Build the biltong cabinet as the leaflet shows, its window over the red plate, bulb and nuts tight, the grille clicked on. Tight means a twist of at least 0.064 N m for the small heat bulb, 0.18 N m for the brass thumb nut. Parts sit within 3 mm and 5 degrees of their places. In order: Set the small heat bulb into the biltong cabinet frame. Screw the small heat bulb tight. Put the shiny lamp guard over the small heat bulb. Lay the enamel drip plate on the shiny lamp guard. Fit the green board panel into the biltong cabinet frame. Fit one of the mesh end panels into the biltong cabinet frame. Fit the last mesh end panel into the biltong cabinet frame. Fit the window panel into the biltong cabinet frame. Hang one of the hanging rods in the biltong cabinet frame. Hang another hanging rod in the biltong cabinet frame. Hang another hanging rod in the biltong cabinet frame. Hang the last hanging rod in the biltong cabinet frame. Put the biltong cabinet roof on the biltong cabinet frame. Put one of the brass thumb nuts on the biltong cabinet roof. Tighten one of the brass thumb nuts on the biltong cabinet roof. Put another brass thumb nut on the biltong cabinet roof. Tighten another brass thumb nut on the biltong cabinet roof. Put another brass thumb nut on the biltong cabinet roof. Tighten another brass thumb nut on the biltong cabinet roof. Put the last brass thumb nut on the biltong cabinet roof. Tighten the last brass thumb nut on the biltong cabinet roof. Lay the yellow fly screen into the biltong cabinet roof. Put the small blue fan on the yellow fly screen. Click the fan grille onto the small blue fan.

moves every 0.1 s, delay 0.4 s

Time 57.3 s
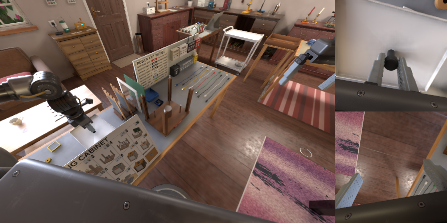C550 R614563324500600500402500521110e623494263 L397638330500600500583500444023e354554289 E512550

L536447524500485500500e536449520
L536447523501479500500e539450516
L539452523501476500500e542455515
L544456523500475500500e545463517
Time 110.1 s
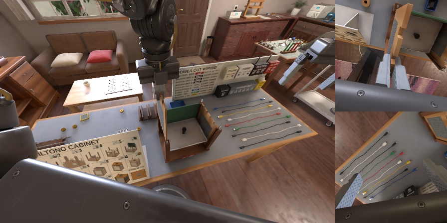C550 R614563324500600500402500521110e623494263 L495573319500600500596500526005e432488312 E512550

L499534500e506516515
L500538500e508518517
L500542500e510522519
L499543501e511524520
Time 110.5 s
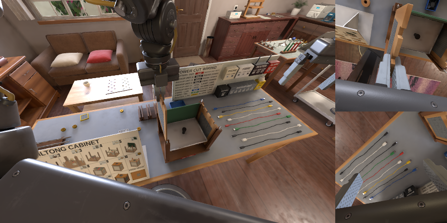C550 R614563324500600500402500521110e623494263 L494576320500600500597500526005e433489313 E512550

L499542501
L499541500
L499543500
L499543501
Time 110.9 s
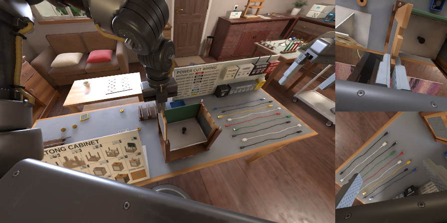C550 R614563324500600500402500521110e623494263 L494592320500600499597500526005e436497320 E512550

L499541501
L498536502e510525511
L498524502
L499514501
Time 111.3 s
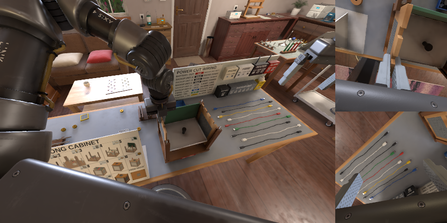C550 R614564324500600500402500521110e623494263 L494610320501600499597500526005e440509329 E512550

L499510501
L499507501
L499503501
L499502501
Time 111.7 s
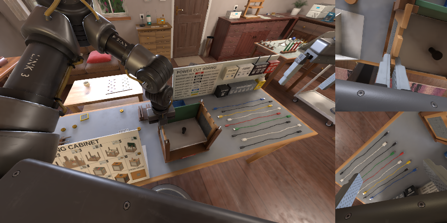C550 R614563324500600500402500521110e622494263 L494623320500600499597500526005e444519334 E512550

hold
hold
L500500501
hold
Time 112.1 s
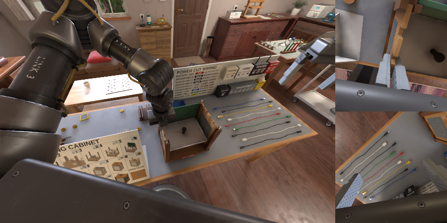C550 R614563324500600500402500521110e623494263 L494625320500600499597500526005e445521335 E512550

hold
hold
L500500500
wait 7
L500500500500500500520
hold
hold
hold
hold
hold
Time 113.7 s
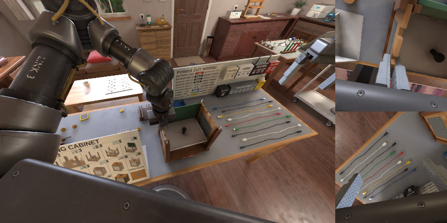C550 R614563324500600500402500521110e623494263 L495625320500600499596500526005e446521334 E512550

L499490499
L498479499
L498473499
L498473500
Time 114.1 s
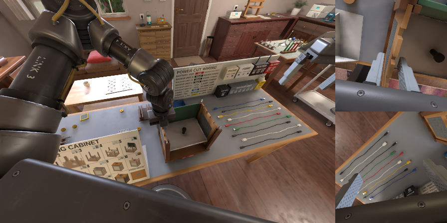C550 R614563324500600500402500521110e623494263 L495625320500600499596500526025e446521334 E512550

L497477508
L494483519
L490485534
L486484546500501500509e480492495
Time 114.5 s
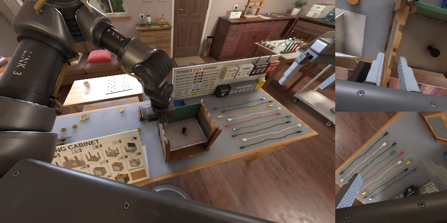C550 R614563324500600500402500521110e623494263 L494617319500600500596500526025e443516332 E512550

L483486553e482495496
L483491557e488500499
L485499559e497507504
L489505561e506511507
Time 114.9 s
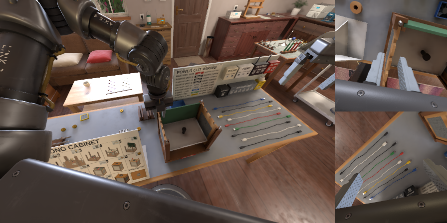C550 R614563324500600500402500521110e623494263 L491609330500600499596500526025e437511330 E512550

L489511561501501500500e511518510
L488514559e512525512
L488513557e516529513
L490512553e522529512
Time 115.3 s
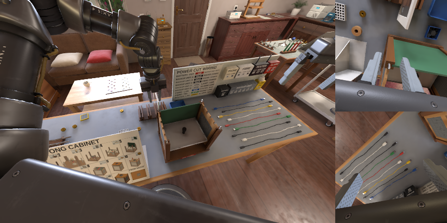C550 R614563324500600500402500521110e623494263 L485606350500600499597500525034e432511330 E512550

L493511544
L496512533
L499514520
L499516508e505518505
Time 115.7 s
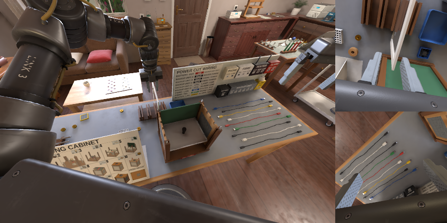C550 R614563324500600500402500521110e623494263 L480611378501600499597500525034e437520334 E512550

L499512502e500514504
hold
hold
hold
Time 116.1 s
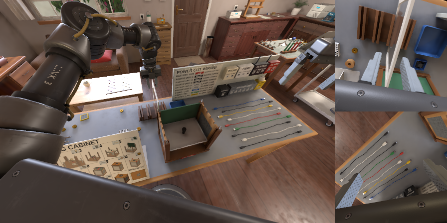C550 R614563324500600500402500521110e622494263 L478616390500600499597500525034e446529337 E512550

hold
hold
L502507501
L504515501
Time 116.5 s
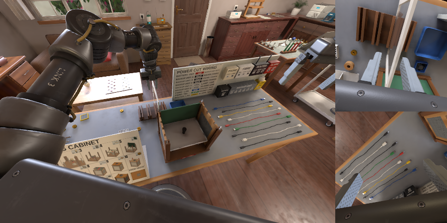C550 R614563324500600500402500521110e623494263 L478618390501600500597500525034e446533338 E512550

L503523501
L501525501
L500522500
L500515500
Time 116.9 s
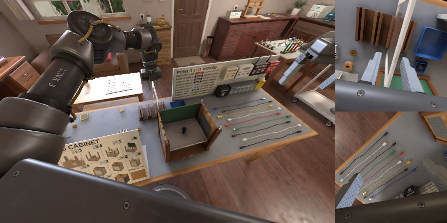C550 R614563324500600500402500521110e623494263 L479620391501600500597500525034e446533338 E512550

L501507500
L501502500
hold
L500500500501501501466
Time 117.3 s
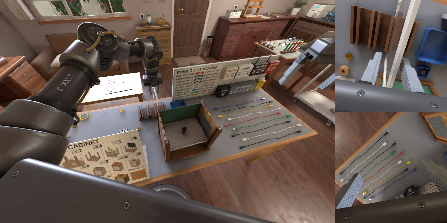C550 R614563324500600500402500521110e623494263 L479629391500600499597500525034e447540339 E512550

hold
L500499500500500500500
hold
hold
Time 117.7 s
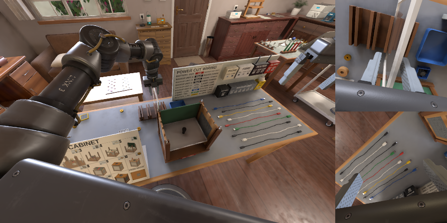C550 R614563324500600500402500521110e623494263 L479631391500600500597500525034e448541340 E512550

hold
hold
hold
L500488500
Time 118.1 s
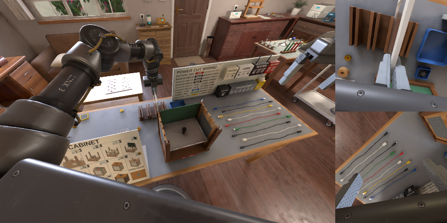C550 R614563324500600500402500521110e623494263 L479630391500600500597500524006e448541340 E512550

L500475501
L501459501
L502448498500501500500
L504441491500506500500
L505439484500512500500
L505439478501519500500
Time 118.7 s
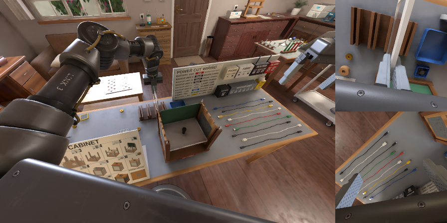C550 R614563324500600500402500521110e623494262 L480626391500600500597500524006e448538339 E512550

L505439474501525500500
L507440471500528500500
L510443468500529500500
L515448464500528500500
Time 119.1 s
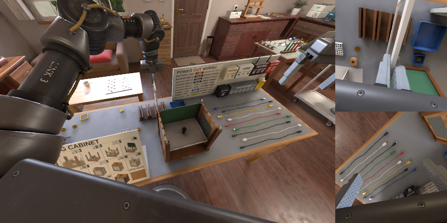C550 R614563324500600500402500521110e623494263 L481603388500600500599500516006e448523335 E512550

L519451460500528500500e500460470
L524459455500529500500e501464470
L529466451500529500500e502470472
L532477449500529499500e503478477
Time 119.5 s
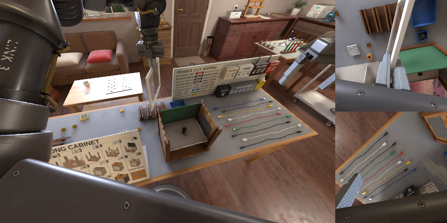C550 R614563324500600500402500521110e623494263 L484579377500600501598500478006e445504326 E512550

L536486448500529499500
L539494447500529500500
L541499447500528500500
L542502447500527499500
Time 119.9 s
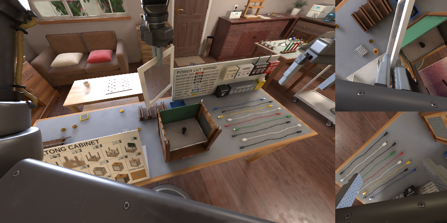C550 R614563324500600500402500521110e623494263 L493562358501600502580500441006e445490314 E512550

L541503448500524499500
L536504449499516499500
L530504451499508500500
L524504459499504500500
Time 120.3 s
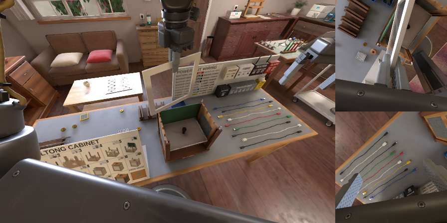C550 R614563324500600500402500521110e623494263 L509558337501600502550501413006e450484307 E512550

L520504469
L512507482
L505510490
L500508497
